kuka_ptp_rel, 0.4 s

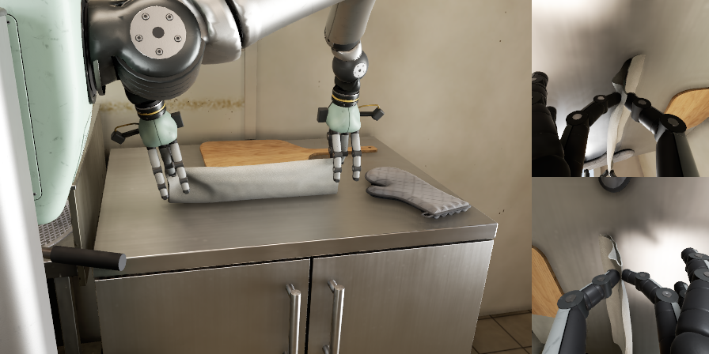R joints -27 116 -7 85 -42 23 -76, 481 -650 120, 21 -1 -98, -98 0 -21, 0, tips 0 -10 145, 23 78 145, 0 8 146, -23 77 145. L joints 95 -20 -100 72 -67 -7 2, 485 -265 115, 24 -23 -94, 97 2 25, 0, tips 0 12 145, 23 -88 140, 0 -6 147, -23 -88 140. Torso joints 786. Camera -601 -224 521, 91 -21 -37, -22 -97 2

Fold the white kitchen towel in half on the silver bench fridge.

R: PTP_REL {A1 12.97, A2 -5.67, A3 -15.11, A4 6.90, A5 2.28, A6 -7.03, A7 -2.95}
R: GRIP(0.0)
L: PTP_REL {A1 -4.64, A2 -1.49, A3 -1.93, A4 5.09, A5 -0.27, A6 -4.21, A7 5.81}
L: GRIP(0.0)
